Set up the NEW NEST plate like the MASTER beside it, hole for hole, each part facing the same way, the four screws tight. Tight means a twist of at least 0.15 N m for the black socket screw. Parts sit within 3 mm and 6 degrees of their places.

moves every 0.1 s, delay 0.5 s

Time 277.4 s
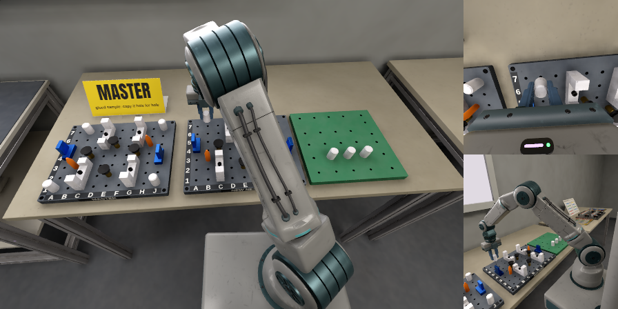C555 R476651393500600500600500507025e496550319 E499554

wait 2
R500501500
R500503500
R500504499
R500505499
R500505500
R500506500
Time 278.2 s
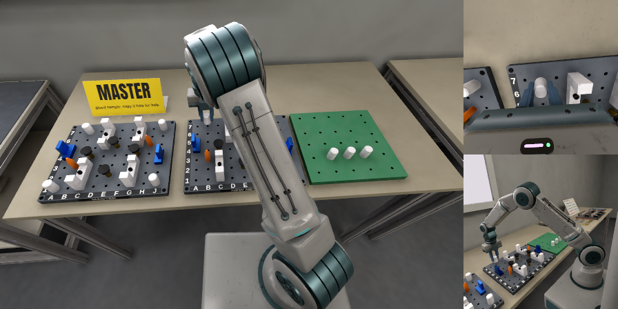C555 R476653394500600500600500507025e496551320 E499554

R500505500
R500506499
R500506500
R500505500
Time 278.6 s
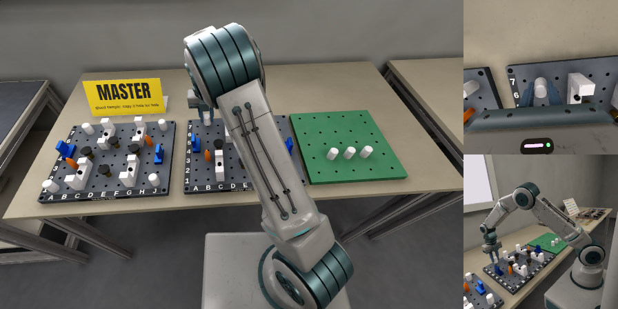C555 R476655393500600500600500507025e496551320 E499554

hold
hold
R500501499500500500514
R500501499500500500510
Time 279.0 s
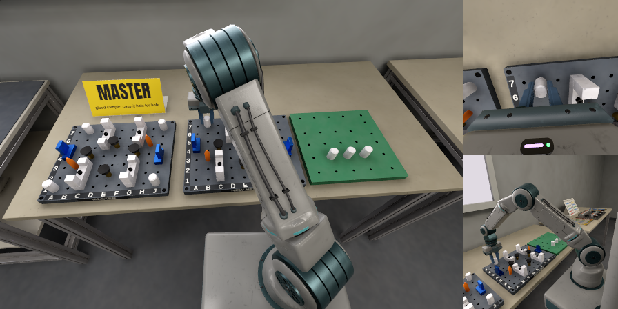C555 R476657394500600500600500507025e495552321 E499554

hold
hold
R501496500
R501487500e499496495
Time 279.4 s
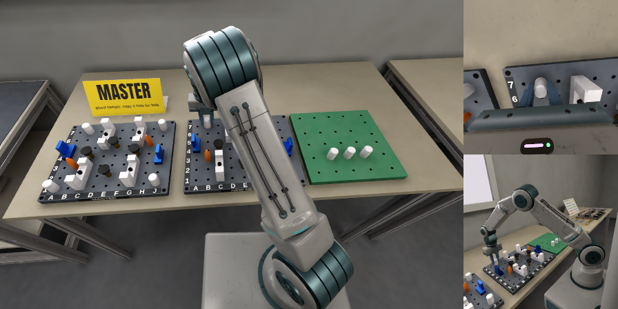C555 R476658394500600500600500507025e495553321 E499554

R502475500
R507462498
R518457494500500500505
R537465488
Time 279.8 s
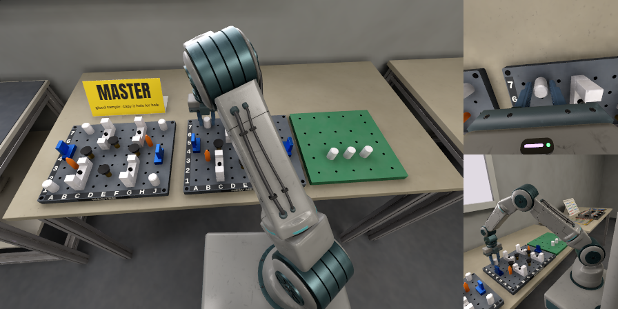C555 R476658393500600500600500507035e495553321 E499554

R553479482499500500496
R561491480
R562497479
R562500479500501499507
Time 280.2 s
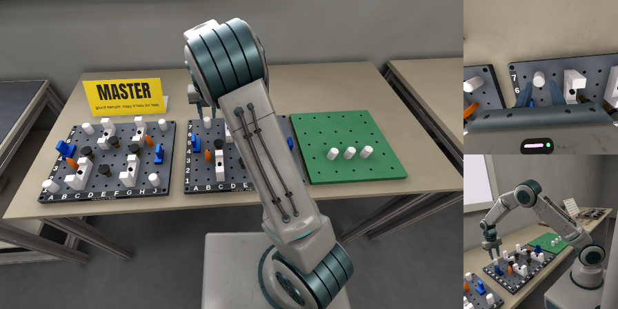C555 R478646393500600500600500507036e497548317 E499554

R562500479
R562500479
R562500479500500500500e522490488
R563500479e520492489
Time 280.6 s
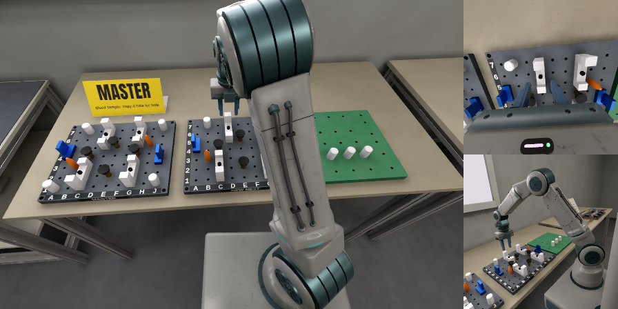C555 R500638385500600500600501507040e508538310 E499554

R562500479
R562500479
R562500479
R562500480
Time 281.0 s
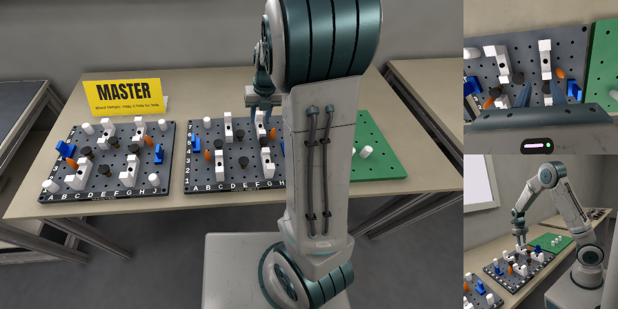C555 R526638376500600500600500506037e520532303 E499554

R559500480
R553501482500500499500
R545503485
R536507488
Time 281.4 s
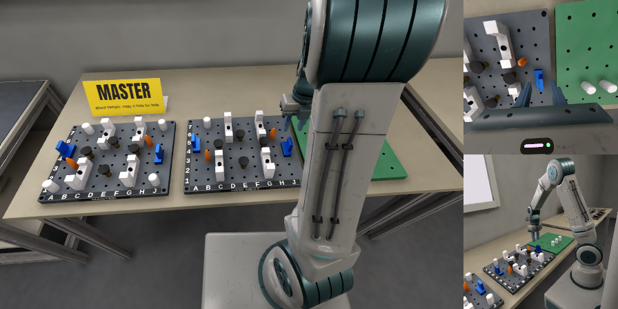C555 R553638367499600500600501506037e529529299 E499554

R527509491
R516510495
R507508498
R502505499
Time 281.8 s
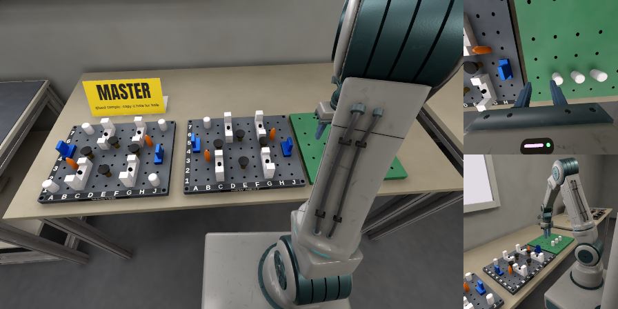C555 R576639359500600500600500507037e537528299 E499554

hold
R500500500
hold
hold
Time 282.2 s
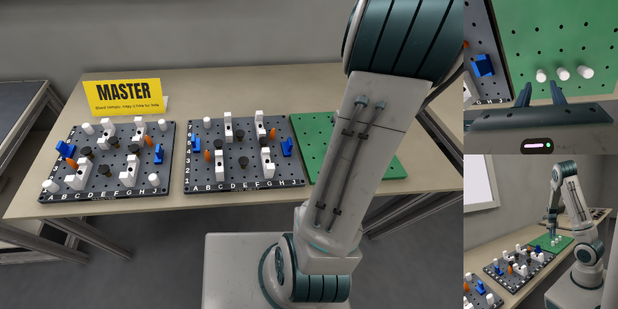C555 R586643356500600500600500507037e541530302 E499554

R500505501
R500511501
R500518501
R499523500
R499525500
R500522500
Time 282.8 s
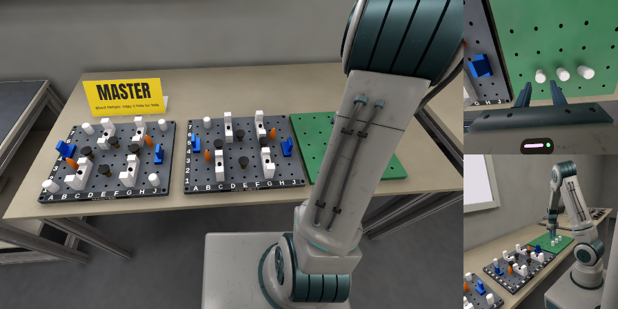C555 R587643356500600500600500506037e542530303 E499554

R500515500
R500509500
R500504500
R500502500500500500463
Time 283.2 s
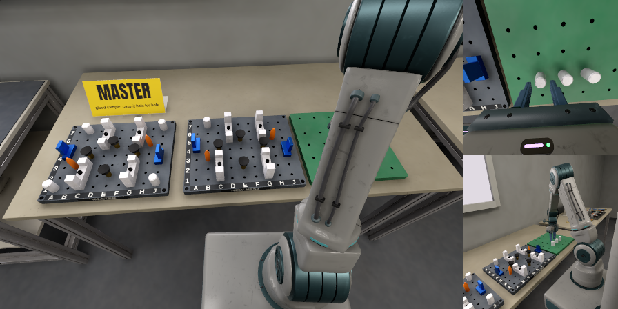C555 R586650356500600500600500506037e543532308 E499554

hold
hold
hold
R500498500
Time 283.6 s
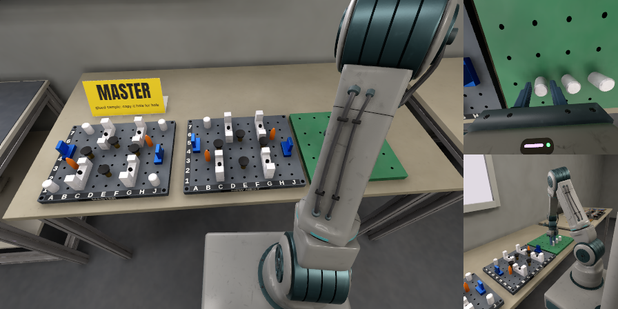C555 R586658356500600500600500507037e544535312 E499554

R500488499e494496494
R499475501
R494462506
R487456514
R473463528
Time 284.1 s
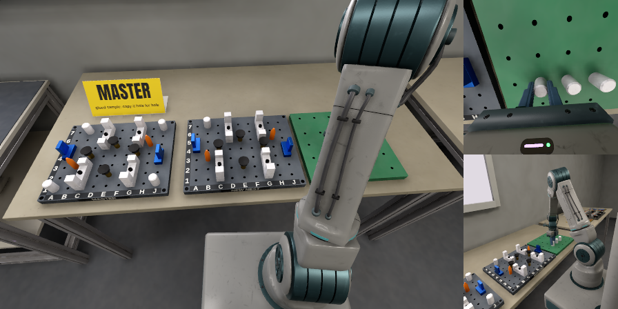C555 R586658356500600500600500507025e544535312 E499554

R460476541
R453489548
R452496549
R452502549
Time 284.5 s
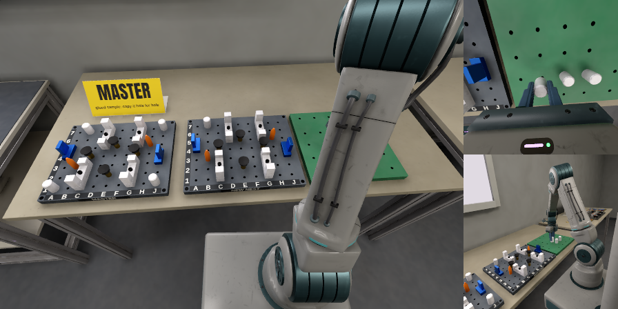C555 R585646358500600500600500506025e541532307 E499554

R453507548
R459515542
R468522533e483522528
R480527522
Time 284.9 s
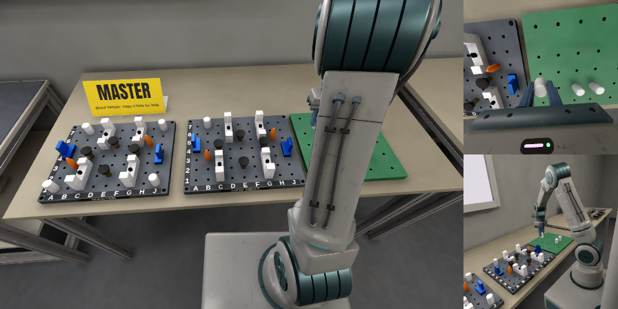C555 R568637375501600499600499506025e535532307 E499554

R490529511
R497523503
R500515500
R500507500
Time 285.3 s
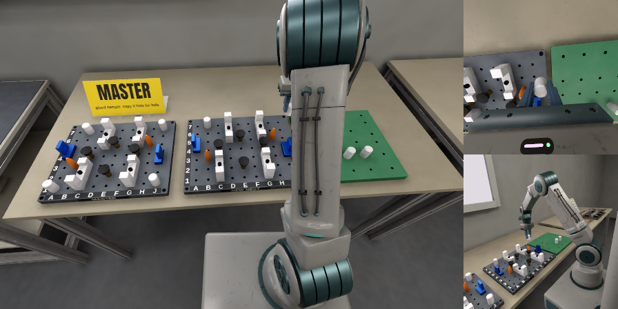C555 R550641394501600499600499506025e527539318 E499554

hold
hold
hold
hold
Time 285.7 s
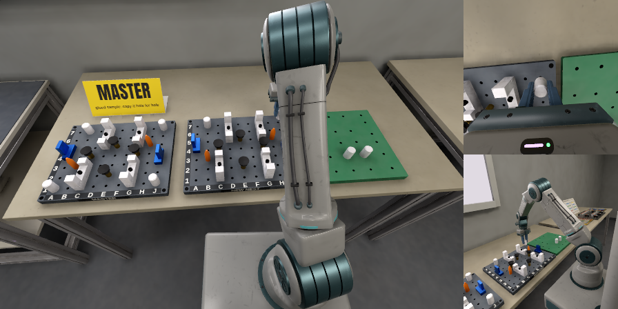C555 R546652398500600500600500506025e523546327 E499554

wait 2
R500501500
R500502500
R500504500
R500505500
R500506500
R500506500
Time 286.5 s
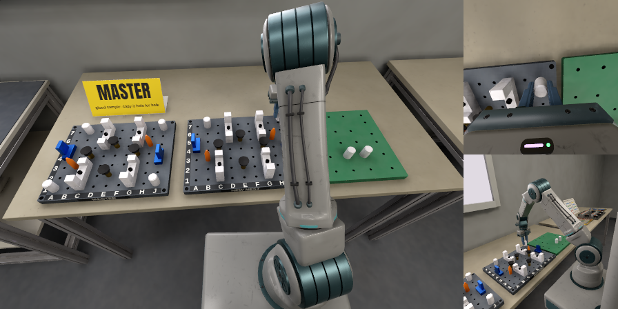C555 R546653398500600500600500506025e523547327 E499554

R500505500
R500505500
R500506500
R500505500
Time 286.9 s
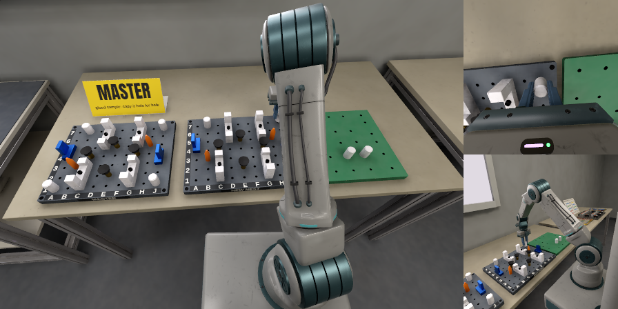C555 R546655398500600500600500507025e523547328 E499554

R500503500
hold
hold
R500500500
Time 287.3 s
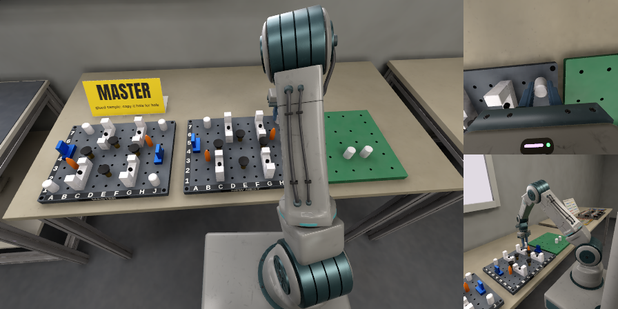C555 R545658398500600500600500507025e523548329 E499554

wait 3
R500500500500500500514
R500500500500500500510
hold
hold
R500498500
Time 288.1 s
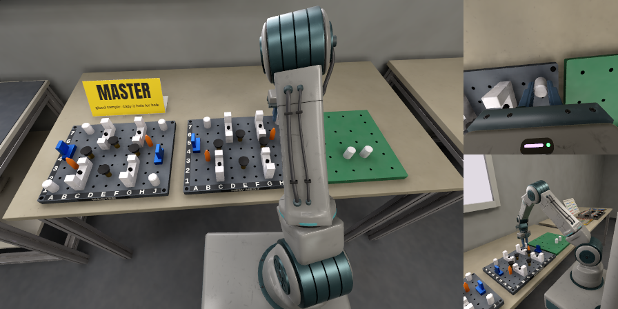C555 R545658398500600500600500507025e523549329 E499554

R500490500
R501480499
R505467496
R511460492500500500505
R524464482
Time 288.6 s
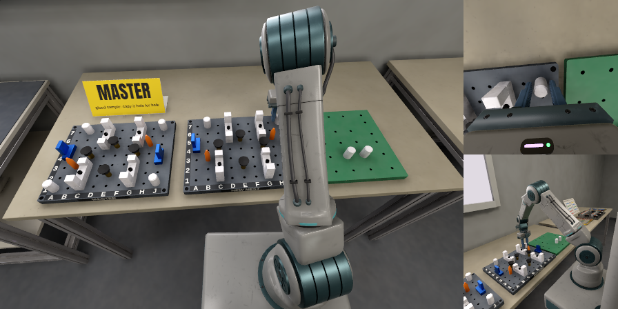C555 R545658398500600500600500507035e523549329 E499554

R539475472500500500497
R548487465
R550495463
R550499463
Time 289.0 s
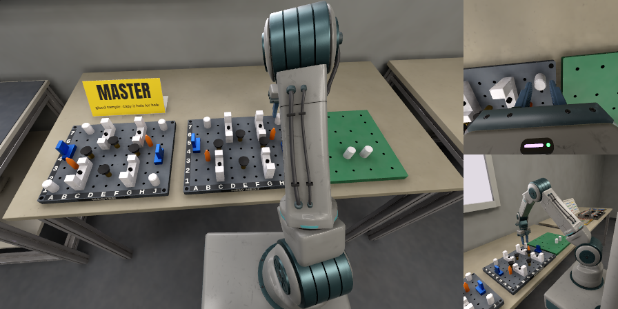C555 R547648397500600500600500506035e525543323 E499554

R551500463
R550500463
R548500465
R543501469e514498495
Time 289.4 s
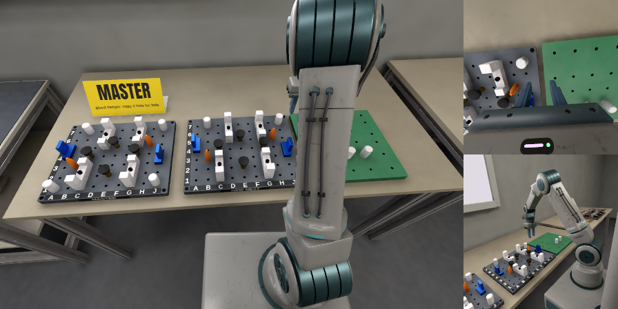C555 R563638385500600501600500506037e533536314 E499554

R537504473
R528507479
R522509484
R514510490
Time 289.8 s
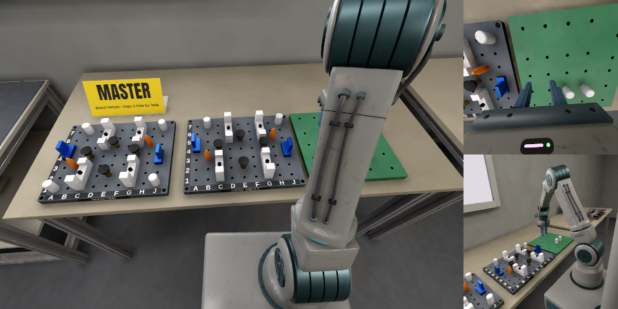C555 R582638371500600501600500506037e540533309 E499554

R506509495
R502505499
hold
R500500500
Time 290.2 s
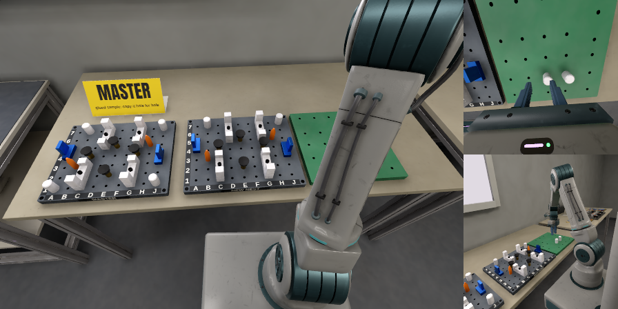C555 R599640359500600500600500506037e547533308 E499554

hold
hold
hold
R500505500
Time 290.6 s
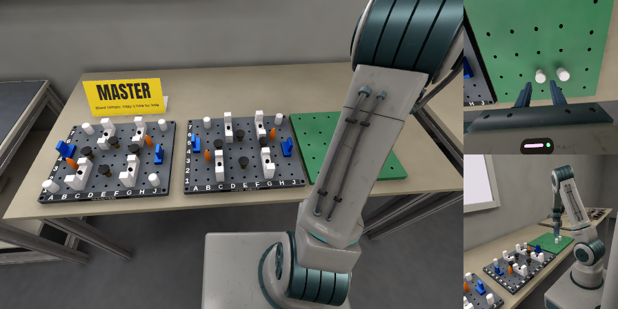C555 R601643357500600500600500507037e548534309 E499554

R499511500
R499518500
R500523500
R500525500
R500523501
R500516500
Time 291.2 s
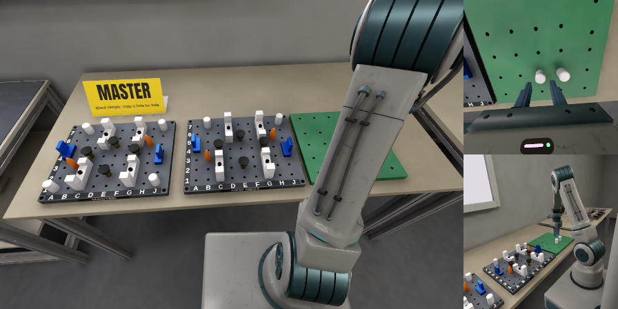C555 R601645357500600500600500506037e548534309 E499554

R500509500
hold
R500501500500500500463
hold
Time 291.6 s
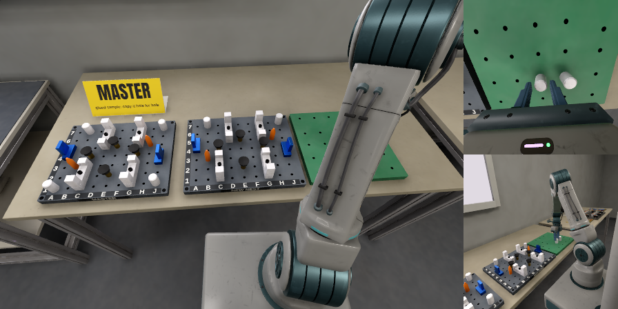C555 R601654357500600500600500506037e550537314 E499554

hold
hold
R500498500
R500490500
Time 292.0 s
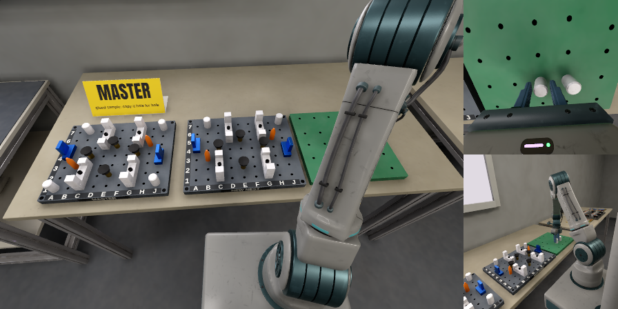C555 R601658357500600500600500507026e551539316 E499554

R499478499
R494465498
R486458497
R468463495
R451473491
R441485489
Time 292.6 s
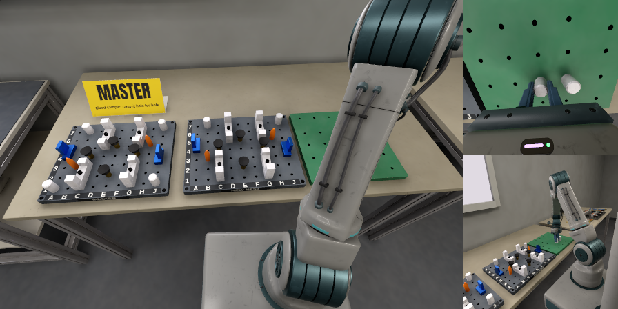C555 R601656357500600500600500507025e551538315 E499554

R437493488
R436498489
R436499489
R437500488499500501500
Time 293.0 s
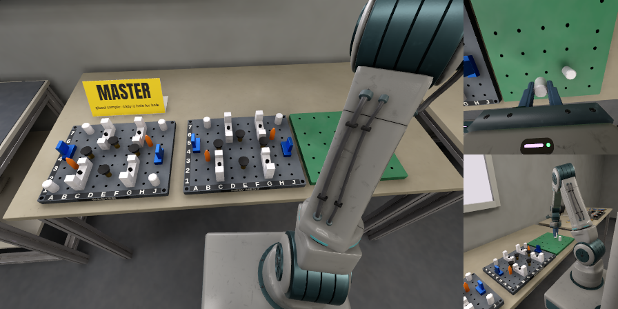C555 R594641356500600501600500506025e544531304 E499554

R437500488
R437500489
R436500488
R436500488
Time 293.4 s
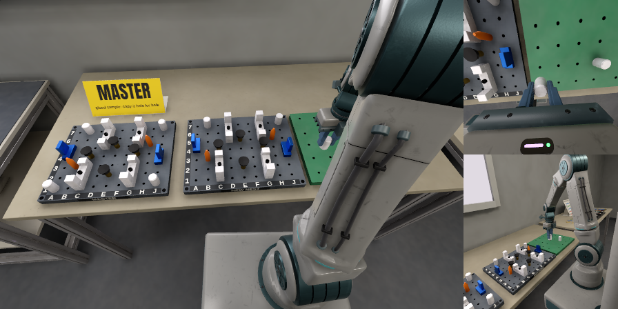C555 R569637351501600501600499506025e537525288 E499554

R437499488
R437499489
R436500489
R436501488
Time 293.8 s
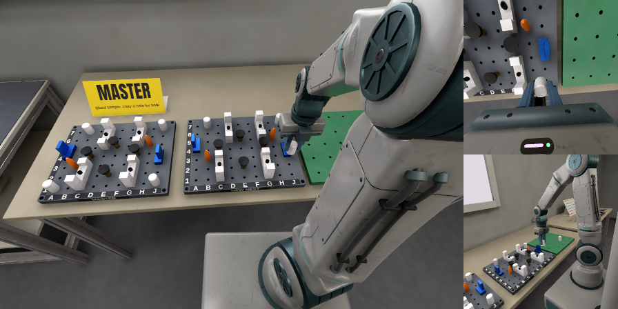C555 R542637346501600500600499507025e535523278 E499554

R436501488
R438504489
R440509490
R449517491e470508515
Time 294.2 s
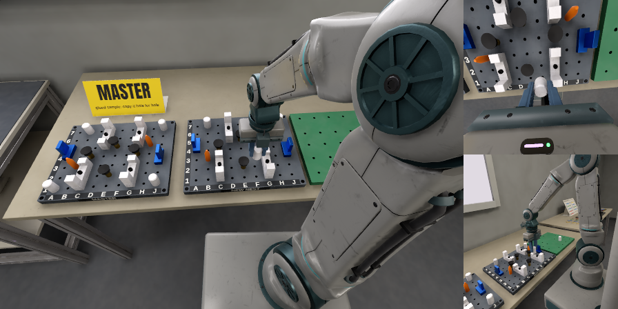C555 R512637341501600500600499506025e531522276 E499554

R461523493e469509515
R476526496
R489526499
R497521500
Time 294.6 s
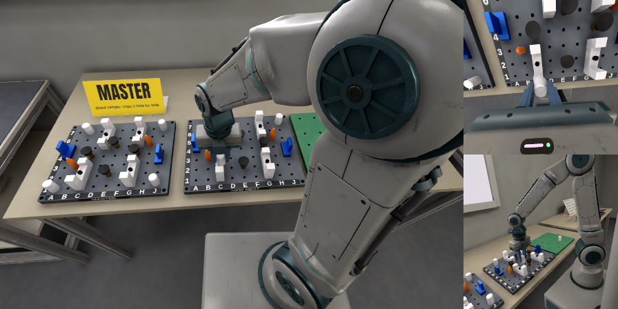C555 R488637336501600500600499506025e525523279 E499554

R500514500
R501506500
hold
hold
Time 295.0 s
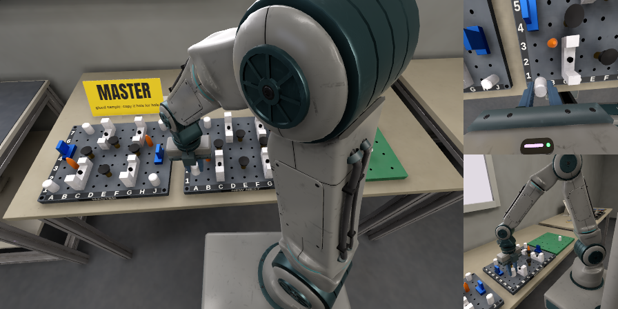C555 R471648333501600500600499506025e511528286 E499554

R500500500
hold
hold
hold
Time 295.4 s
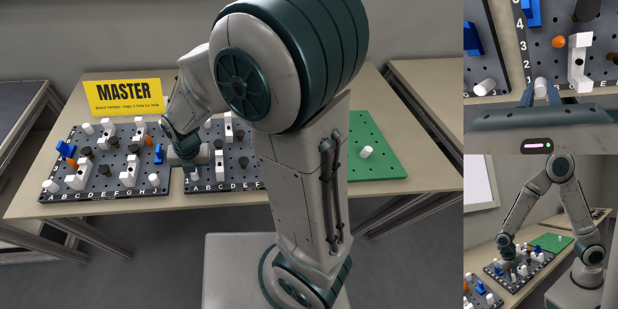C555 R470653333500600500600500507025e509529288 E499554

R500501500
R500502500
R500504500
R500505500
R500506500
R500506500
R500505500
R500505500
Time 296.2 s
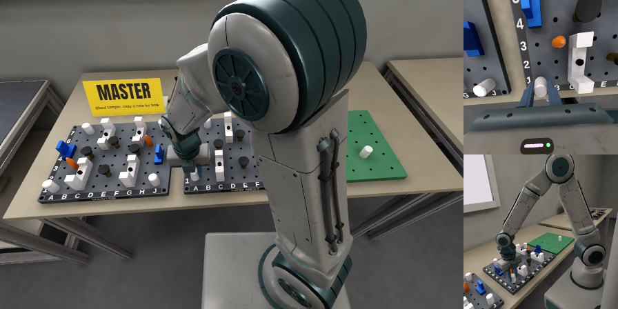C555 R470653333500600500600500507025e509529289 E499554

R500506500
R500505500
R500503500
hold
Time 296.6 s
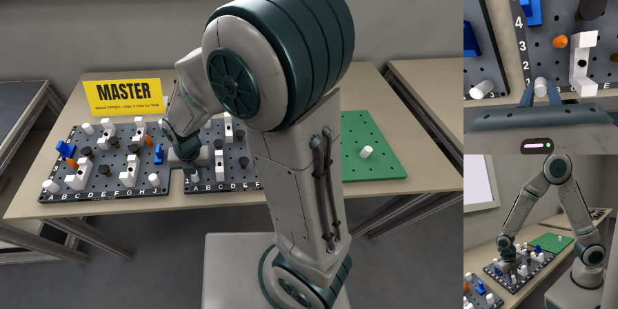C555 R470656333500600500600500507025e508530290 E499554

hold
R500500500
hold
hold
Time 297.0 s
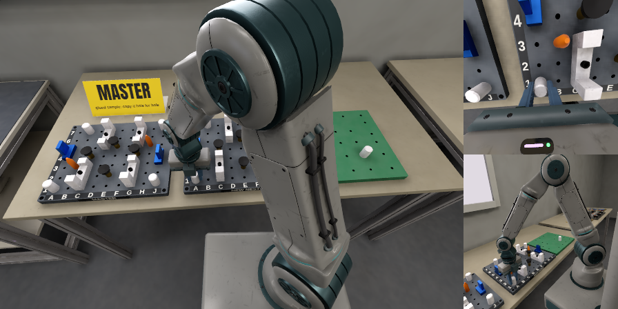C555 R470658333500600500600500507025e506530291 E499554

hold
R500500500500500500514
R500500500500500500510
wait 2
R500498500
R500489500
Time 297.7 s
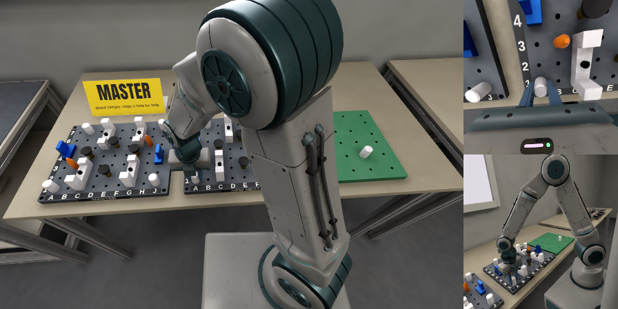C555 R470658333500600500600500507025e506530291 E499554

R502478500
R508465501
R517458503500500500505
R536465506
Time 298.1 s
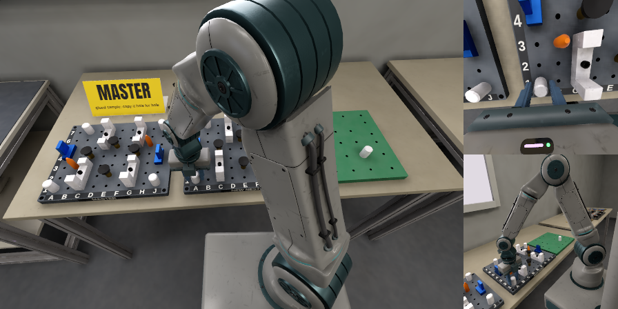C555 R470658333500600500600500507035e506530291 E499554

R554478509
R564490511499500500497
R566497511
R566500512
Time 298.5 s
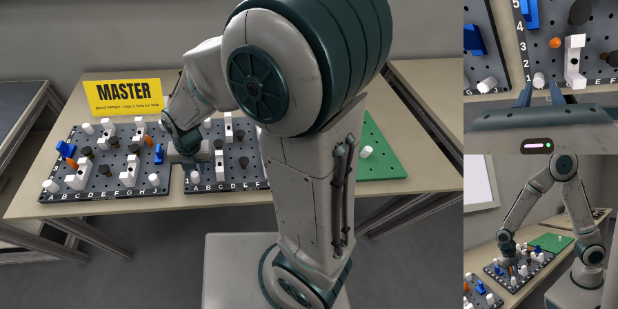C555 R472647333500600500600500507035e512527286 E499554

R566501512
R567501512
R567501512
R566500512501500499500
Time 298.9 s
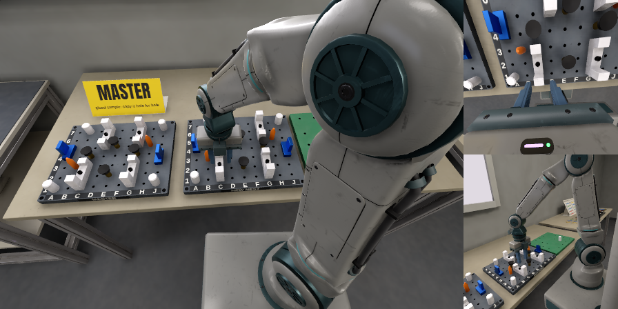C555 R495638337500600500600500506037e526523278 E499554

R566500512
R567500512
R567501512
R567501513
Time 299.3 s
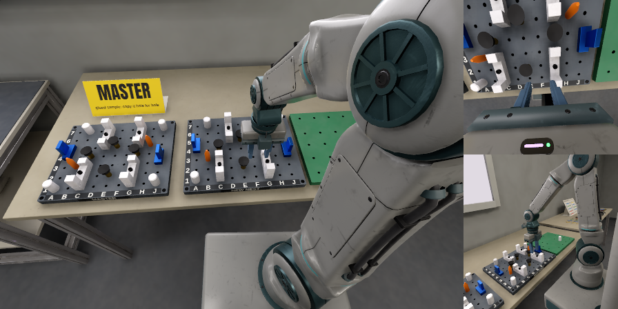C555 R523639342499600499600501507037e533522276 E499554

R567500512
R567500512
R566500512
R566500511e515514536
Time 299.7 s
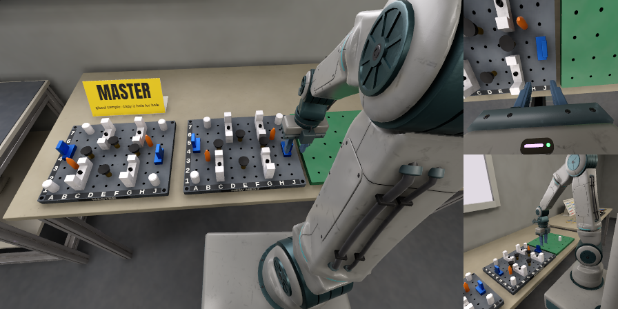C555 R554639347499600500600501507037e536523282 E499554

R564501511
R558502510
R551503509
R541505507
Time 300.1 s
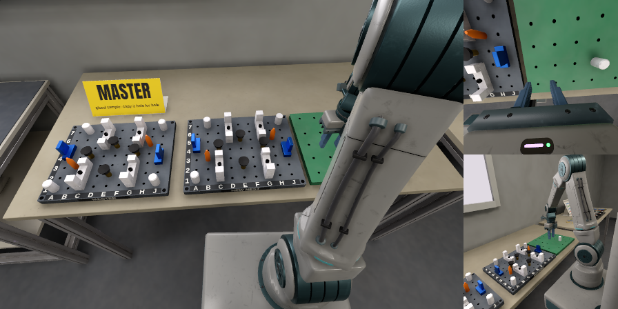C555 R582639352499600500600501506037e541527295 E499554

R530509506
R518510503
R509509501
R503505500
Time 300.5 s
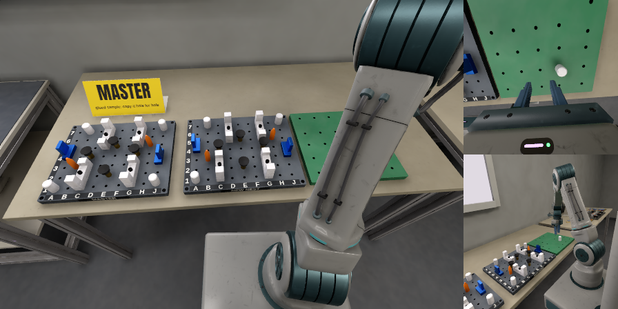C555 R605639356499600500600501506037e547532306 E499554

hold
R500501500
hold
hold
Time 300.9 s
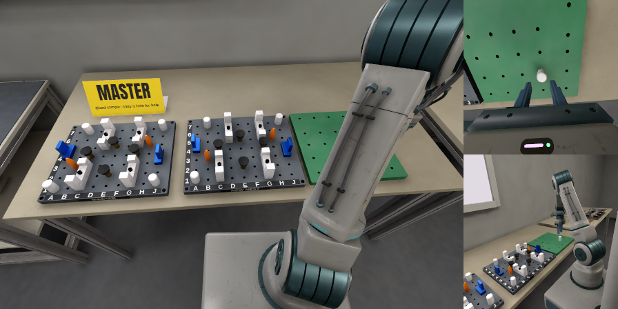C555 R616643358499600500600501506037e555538314 E499554

hold
R500504500
R499510500
R499518500
R500523501
R501525500
